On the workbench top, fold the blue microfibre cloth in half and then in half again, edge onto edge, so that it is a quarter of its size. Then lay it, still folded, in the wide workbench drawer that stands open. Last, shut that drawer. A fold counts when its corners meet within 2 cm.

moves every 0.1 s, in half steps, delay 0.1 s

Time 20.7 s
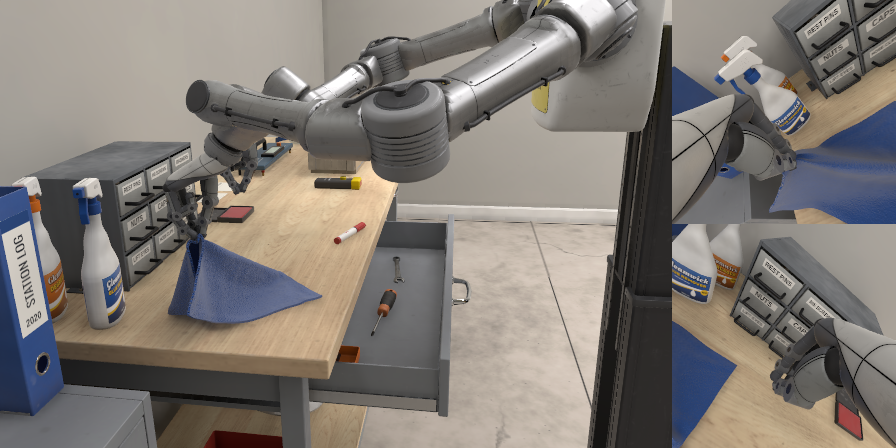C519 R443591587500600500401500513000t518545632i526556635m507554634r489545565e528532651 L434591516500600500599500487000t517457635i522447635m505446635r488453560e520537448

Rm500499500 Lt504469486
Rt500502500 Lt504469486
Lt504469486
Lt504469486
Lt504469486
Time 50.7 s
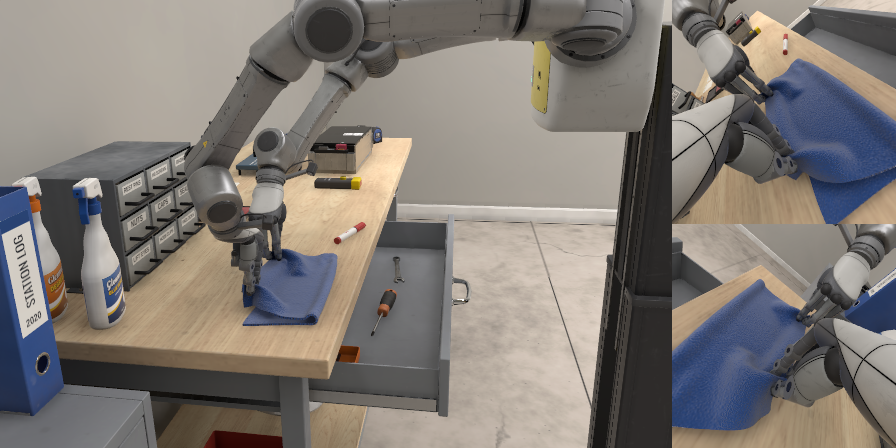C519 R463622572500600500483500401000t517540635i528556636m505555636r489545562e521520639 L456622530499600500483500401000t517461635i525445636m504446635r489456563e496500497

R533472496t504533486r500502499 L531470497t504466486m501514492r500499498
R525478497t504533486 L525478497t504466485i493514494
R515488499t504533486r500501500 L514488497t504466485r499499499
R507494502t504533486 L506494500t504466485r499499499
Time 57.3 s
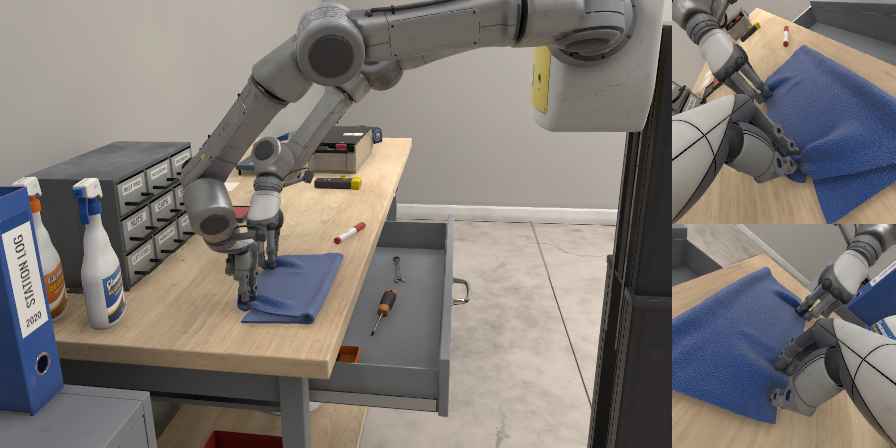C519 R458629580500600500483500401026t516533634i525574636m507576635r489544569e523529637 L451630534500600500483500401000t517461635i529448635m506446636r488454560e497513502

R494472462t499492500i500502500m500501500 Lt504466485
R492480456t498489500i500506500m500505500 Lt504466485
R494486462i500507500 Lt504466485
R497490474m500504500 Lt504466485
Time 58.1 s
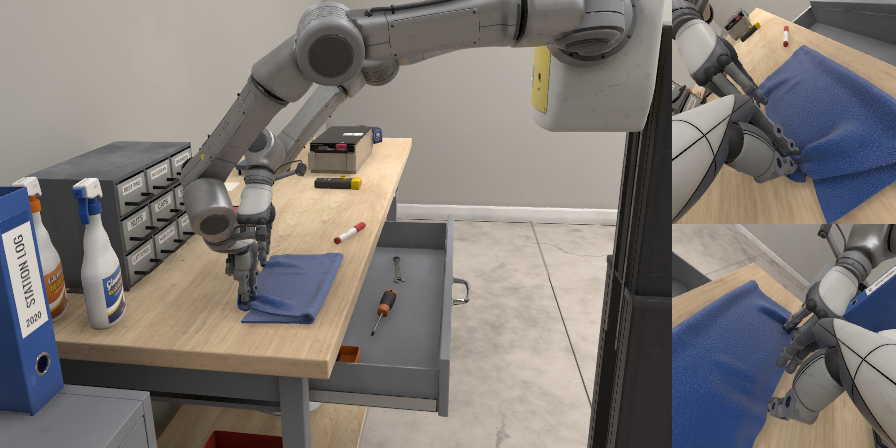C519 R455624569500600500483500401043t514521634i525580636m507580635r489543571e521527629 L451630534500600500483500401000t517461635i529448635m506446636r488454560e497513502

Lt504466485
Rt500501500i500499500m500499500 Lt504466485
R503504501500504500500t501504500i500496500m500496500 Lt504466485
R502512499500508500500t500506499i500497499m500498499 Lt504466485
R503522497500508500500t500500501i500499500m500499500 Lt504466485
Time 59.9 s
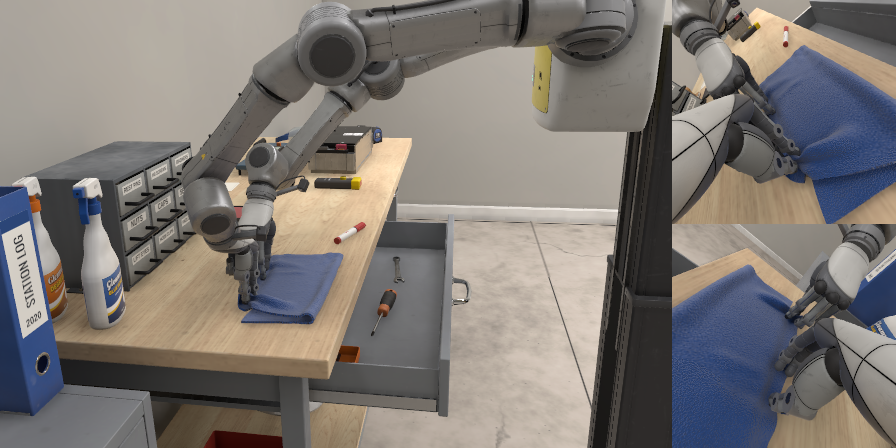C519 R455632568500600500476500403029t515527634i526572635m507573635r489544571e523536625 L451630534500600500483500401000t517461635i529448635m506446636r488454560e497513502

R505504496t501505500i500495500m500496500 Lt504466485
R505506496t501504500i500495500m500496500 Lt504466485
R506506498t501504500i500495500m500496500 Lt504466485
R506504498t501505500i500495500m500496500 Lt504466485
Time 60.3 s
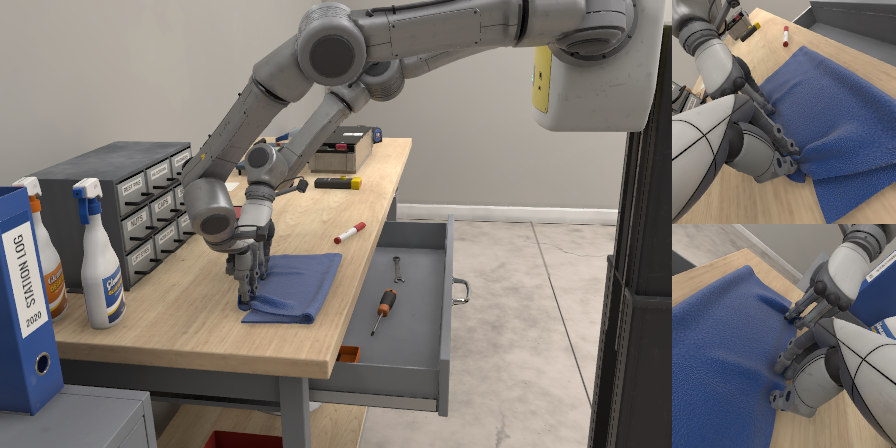C519 R454632566500600500476500403019t515531634i526566636m507567635r489544571e524536624 L451630534500600500483500401000t517461635i529448635m506446636r488454560e497513502

R505506496t501505500i500495500m500496500 Lt504466485
R505506496t501505500i500494500m500496500 Lt504466485
R505506496t501506500i500494500m500496501 Lt504466485
R505506496t501506500i500494500m500496501 Lt504466485
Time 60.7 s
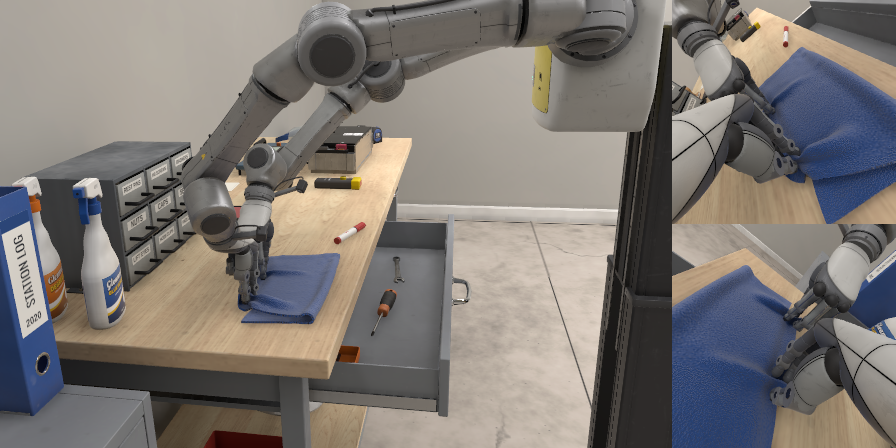C519 R454632565500600500476500403010t516535635i526561636m507562635r489544571e524537623 L451630534500600500483500401000t517461635i529448635m506446636r488454560e497513502

R506506498t501506500i499494500m500495500 Lt504466485
R507506497t501507500i499494500m500495500e510530488 Lt504466485
R507506495t501503499i500493498m500494499 Lt504466485
Rm500494500 Lt504466485
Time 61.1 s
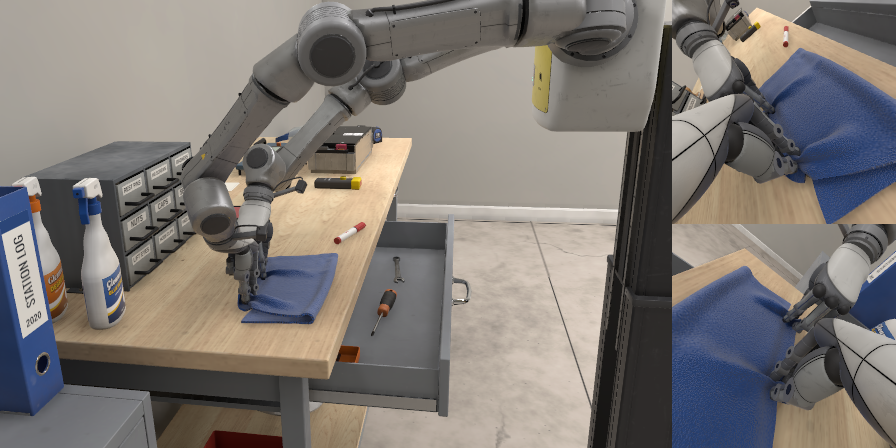C519 R454632564500600501476501403003t516535636i526552635m507557636r489544571e524538622 L451630534500600500483500401000t517461635i529448635m506446636r488454560e497513503

Rm500494499 Lt504466485
Rt501508498m500499499 Lt504466485
Rt502520494i498496498m499495496r500500498 Lt504466485
Rt504530490i496491496m499491494r500500497 Lt504466485
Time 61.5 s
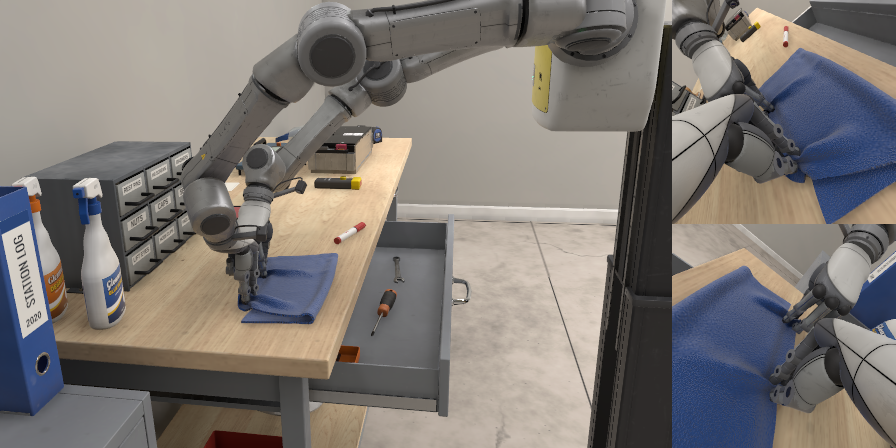C519 R453632564500600501476501403001t516534635i526550634m507554635r489544571e524539622 L451630534500600500483500401000t517461635i529448635m506446636r488454560e497513503

R507500502t504535486i495488494m499489493r500500497 L503494501t504466485
R509494501t504534487m499491495r500500497 L506488500t504466485
R513482500t504534486r500500497 L512480498t504466485
R517468500498500501500t504534486r500500497 L516472498t504466485
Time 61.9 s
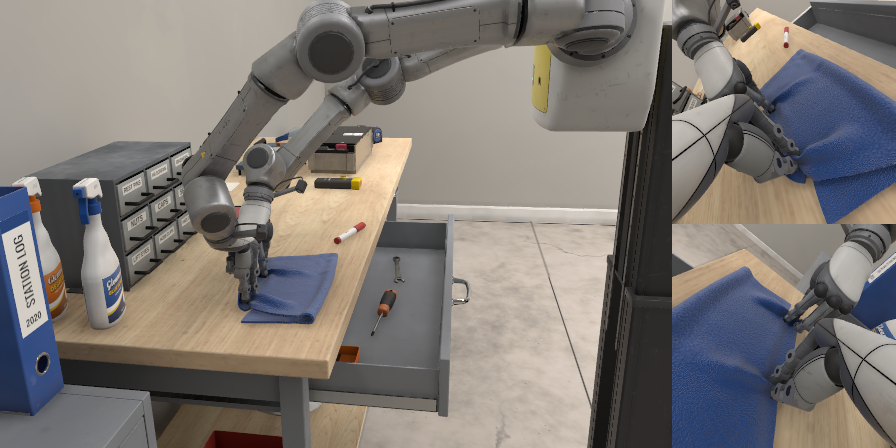C519 R454631564500600501476501403000t516536635i526549634m508552633r489544567e523536624 L452629533500600500483500401000t517461635i529448635m506446636r488454560e496510502

R522460501t504534486i495489495m497491495r500500497 L523468498t504466485
R527460498t504534486r500501497 L529468498t504466485
R531462497t504534486m499491495r500501497 L531468497t504466485
R535464496t504533486r500501497 L528470496t504466485
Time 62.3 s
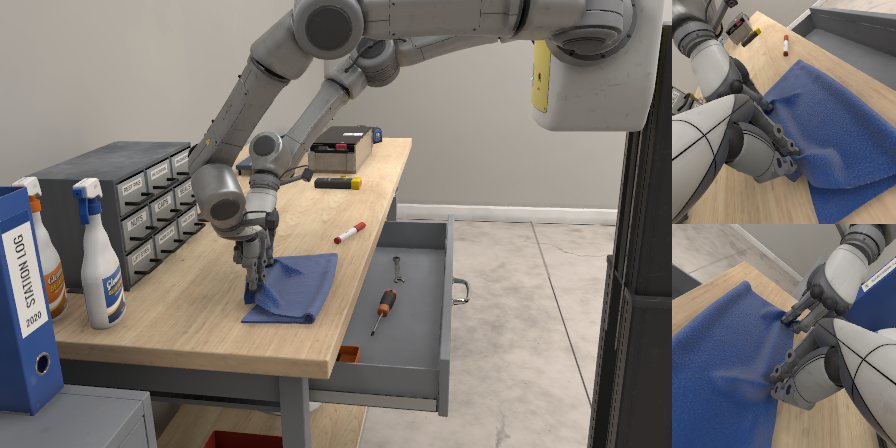C519 R459623563499600500476500403000t516537635i527550634m503549632r489545563e521526631 L457622533500600500483500401000t517461635i529448635m506446636r488454560e496501499

R533468496t504533486 L526476497t504466485
R527476498t504533487r500501498 L522480496t504466485
R517484500t504533486 L516486498t504466485
Rt504533486r500501499 Lt504466485
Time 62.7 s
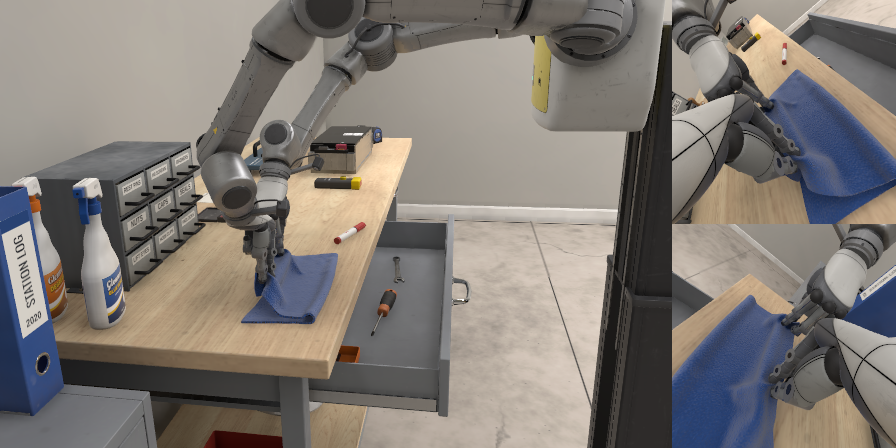C519 R464618562499600500476500403000t516538635i527550634m505550633r489546561e521519635 L461618532500600500483500401000t517461635i529448635m506446636r488454560e497495497

Rt504533486 Lt504466485
Rt504533486 Lt504466485
Rt504533486 Lt504466485
Rt504533486 L503496501t504466485
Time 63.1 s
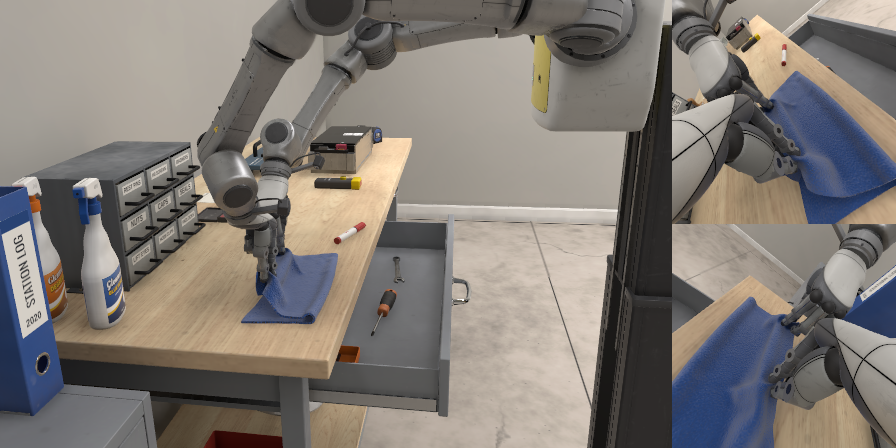C519 R464618562500600500476500403000t516538635i527550634m505550633r489546560e521519635 L461618532500600500483500401000t517461635i529448635m506446636r488454560e497495497

Rt504533486 Lt504466485
Rt504533486 L503496501t504466485
Rt504533486 Lt504466485
Rt504533486 L501496502t504466485
Rt504533486 Lt504466485
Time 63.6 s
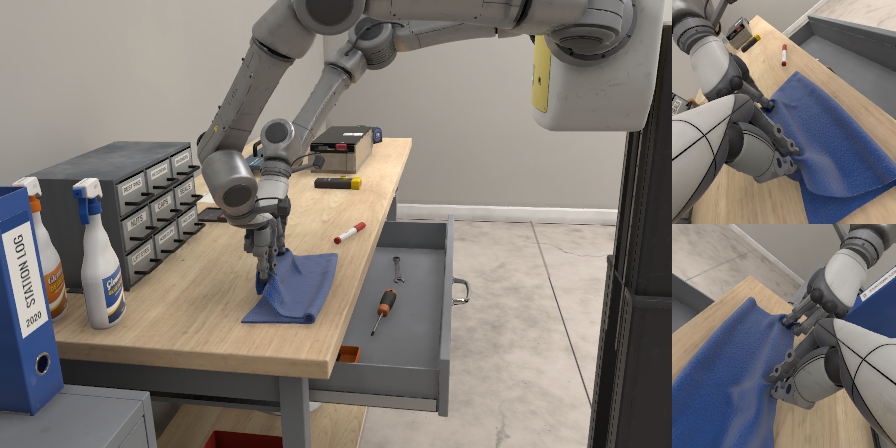C519 R464618562500600500476500403000t516538635i527550634m505550633r489546560e521519635 L461618532500600500483500401000t517461635i529448635m506446636r488454560e497495497

Rt504533486 Lt504466485
Rt504533486 Lt504466485
Rt504533486 Lt504466485
R506496500t504533486 L506496500t504466485
R513488500t504533486 L513488500t504466485
R521480499t504533486 L521478499t504466485
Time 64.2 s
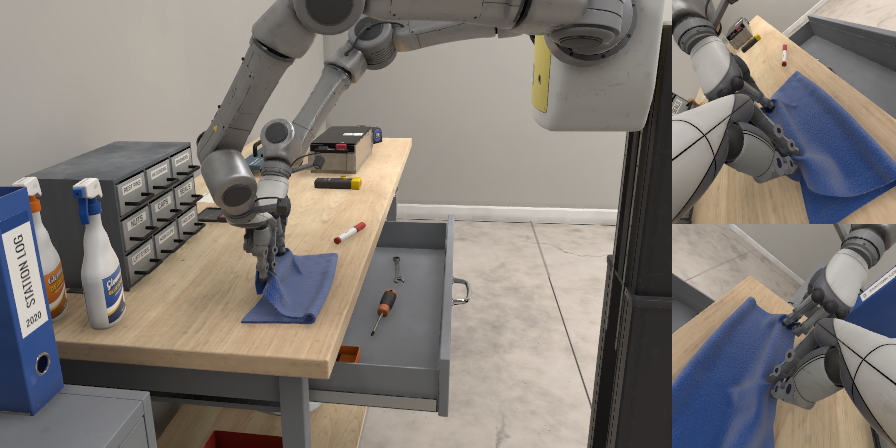C519 R464618562500600500476500403000t516538635i527550634m505550633r489546560e521518636 L461618532500600500483500401000t517461635i529448635m506446636r488454560e497493497

R531468497t504533486 L533466496t504466485
R539462496t504533486 L542458493t504466485
R541456495t504533486 L544454492t504466485
R542458493t504533486 L545456494t504466485
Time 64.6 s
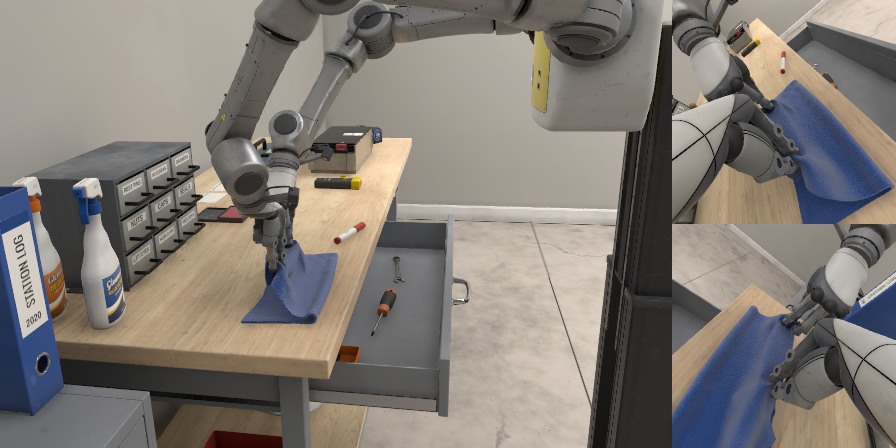C519 R471610561499600500476500403000t516538635i527550634m505550633r489546560e520509640 L469610530499600500483500401000t517461635i529448635m506446636r488454560e499483493

R542460493t504533486 L544458492t504466485
R544462492t504533486 L548462491t504466485
R547464493t504533486 L552468491t504466485
R548470493t504533486 L552472491t504466485e512472476
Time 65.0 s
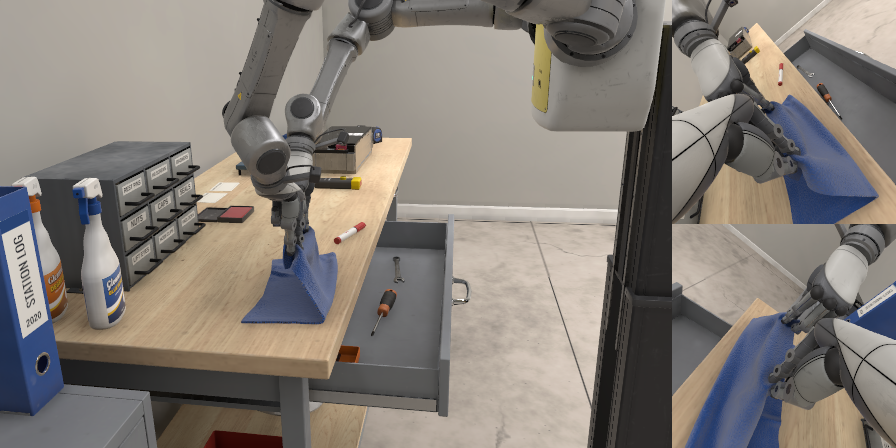C519 R479603559499600500476500403000t516538635i527550634m505550633r489546560e521499642 L477603529499600500483500401000t517461635i529448635m506446636r488454560e502473488

R545478494t504533486 L546478491t504466485e511480477
R537486495t504533486 L538486492t504466485e507488485
R526490497t504533486 L528492496t504466485e504494492
R518494497t504533486 L521494499t504466485
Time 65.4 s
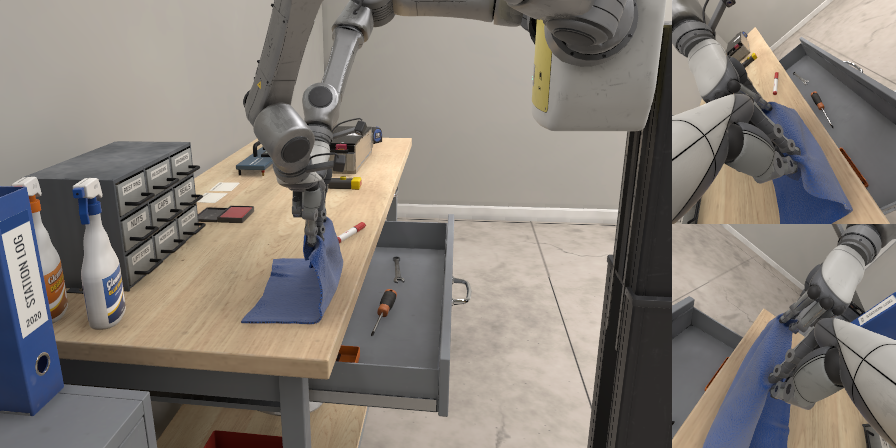C519 R487599558499600500476500403000t516538635i527550634m505550633r489546560e522494643 L486599527500600500483500401000t517461635i529448635m506446636r488454560e504469483

R511496500t504533486 Lt504466485
Rt504533486 L504496500t504466485
Rt504533486 Lt504466485
Rt504533486 Lt504466485
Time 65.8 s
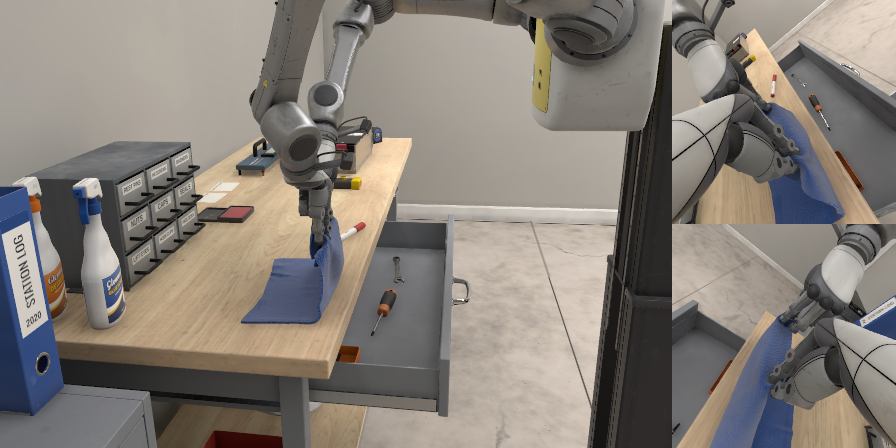C519 R489599558500600500476500403000t516538635i527550634m505550633r489546560e522493643 L487598527500600500483500401000t517461635i529448635m506446636r488454560e505468483

Rt504533486 Lt504466485
Rt504533486 Lt504466485
Rt504533486 L503500501t504466485
Rt504533486 Lt504466485
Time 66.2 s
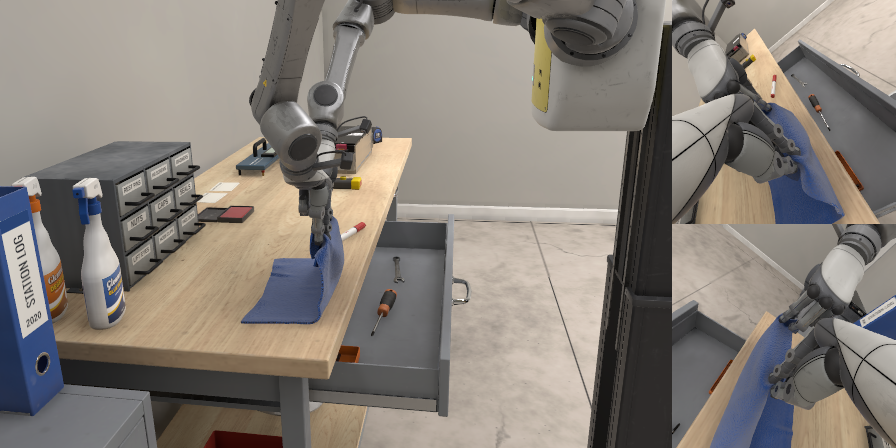C519 R489599558500600500476500403000t516538635i527550634m505550633r489546560e522493643 L487599527500600500483500401000t517461635i529448635m506446636r488454560e505469483

Rt504533486 L504500500t504466485
Rt504533486 Lt504466485
Rt504533486 Lt504466485
Rt504533486 Lt504466485
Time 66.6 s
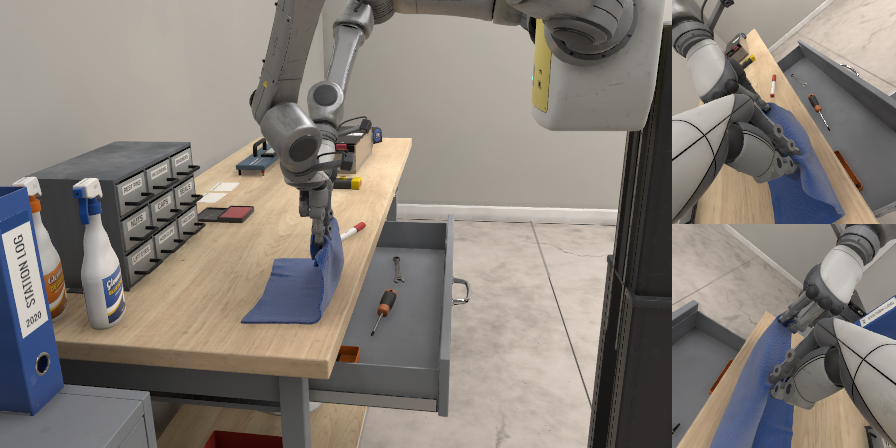C519 R489599558500600500476500403000t516538635i527550634m505550633r489546560e522493643 L488599526500600500483500401000t517461635i529448635m506446636r488454560e505469482

Rt504533486 Lt504466485
Rt504533486 Lt504466485
R513502500t504533486 L511502500t504466485
R525510497t504533486 L523510498t504466485
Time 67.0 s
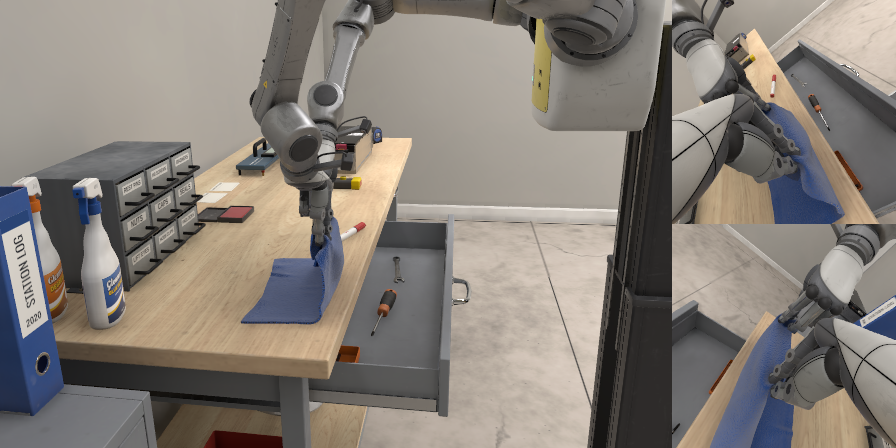C519 R489599558500600500476500403000t516538635i527550634m505550633r489546560e522493643 L488599526500600500483500401000t517461635i529448635m506446636r488454560e505469482

R541520495t504533486 L538520494t504466485
R555528492t504533486 L550528492t504466485
R560534490t504533486 L557534492t504466485
R560538490t504533486 L557536492t504466485
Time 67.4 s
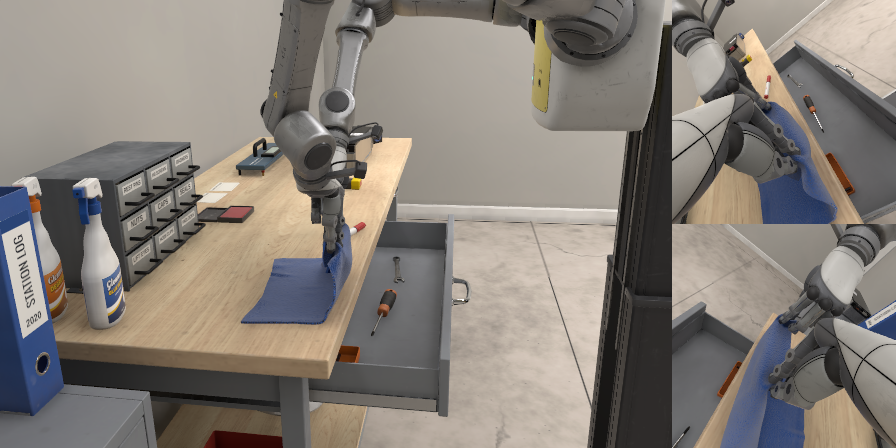C519 R497604556500600500476500403000t516538635i527550634m505550633r489546560e521497643 L496604525500600500483500401000t517461635i529448635m506446636r488454560e504474477

R559540491t504533486 L554538491t504466485
R555544492t504533486 L550542492t504466485
R553546493t504533486 L547546493t504466485
R549550494t504533486 L545550494t504466485
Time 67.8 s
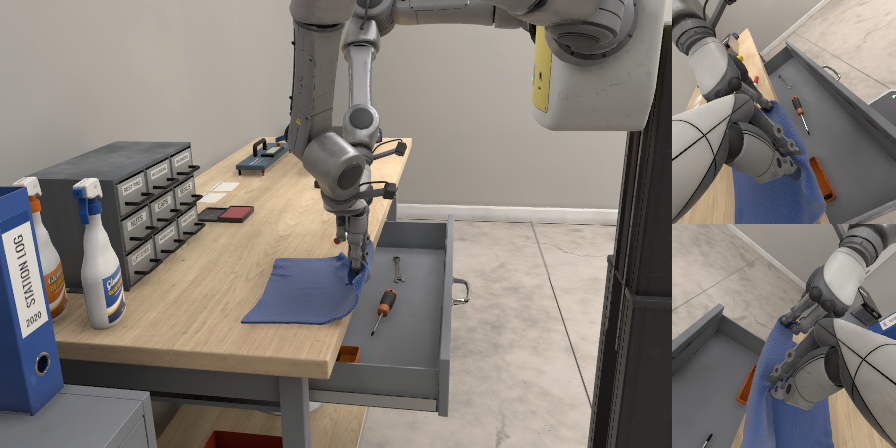C519 R509613554500600500476500403000t516538635i527550634m505550633r489546560e521505642 L507613523500600500483500401000t517461635i529448635m506446636r488454560e504483471

R547552495t504533486 L543552495t504466485
R547552493t504533486 L541552495t504466485
R541546495t504533486 L535546496t504466485
R533538496t504533486 L528536496t504466485
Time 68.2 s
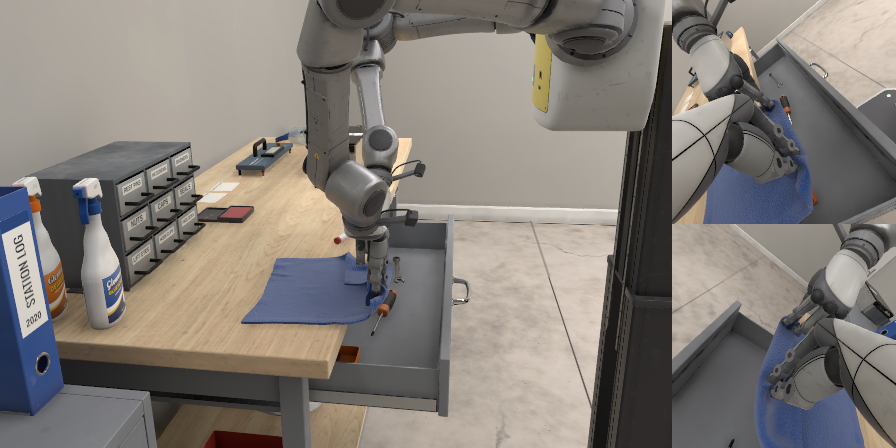C519 R518624552500600500476500403000t516538635i527550634m505550633r489546560e521516640 L515624522500600500483500401000t517461635i529448635m506446636r488454560e504496465

R525528497t504533486 L523526498t504466485
R519520499t504533486 L518520497t504466485
R513510500t504533486e500510494 L511510500t504466485
Rt504533486 L504502500t504466485
